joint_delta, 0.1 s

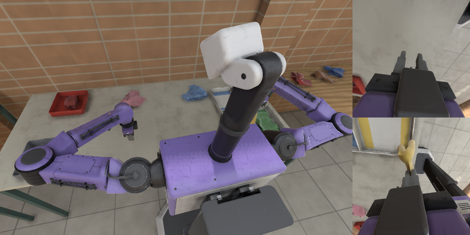R joints 132 92 65 134 -20 -139 172, 319 -334 1049, -13 1 -99, -95 -28 12, 4. L joints 117 79 54 131 -70 -92 -13, 398 292 919, 8 1 -100, -100 3 -8, 30. Torso joints 754. Base. Camera -143 189 1667, 63 -17 -76, -23 -97 3

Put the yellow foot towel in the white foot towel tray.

R408530590503512467524496 L497499498499495504499500 T502 B500500500
